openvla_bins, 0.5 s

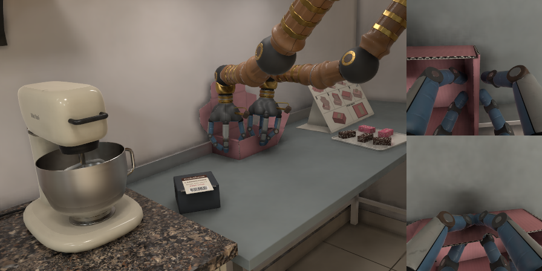R 239 24 1485, -8 99 15, -99 -9 4, 2, tips 0 -9 177, 9 0 178, -1 12 177, -13 0 178. L 92 45 1457, 3 97 23, -7 24 -97, 40, tips 0 31 177, 29 -1 176, 1 -29 176, -21 1 175. Base. Camera 1351, -8 -96 -27

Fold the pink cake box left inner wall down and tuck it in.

128 128 128 128 128 128 0 128 128 128 128 128 128 128 128 128 128 128 128 129 118 127 128 128 128 67 128 128 128 131 129 130 128 128 128 126 128 129 128 128 128
